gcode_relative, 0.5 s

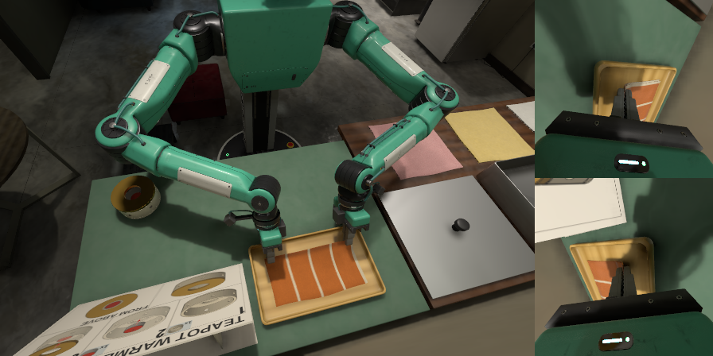R 723 -145 31, 50 0 -87, -87 0 -50, 2. L 722 86 32, 51 1 -86, 86 1 51, 2. Base. Camera 877 -215 711, -51 15 -85, 22 97 4

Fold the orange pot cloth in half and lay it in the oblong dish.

T1 G91 G1 X-2.2 Y-0.1 Z3.2 A-0.3 B-0.1 C-0.4 S20.3
T2 G91 G1 X-3.1 Y0.7 Z3.0 A-0.1 B0.1 C-0.1 S20.2
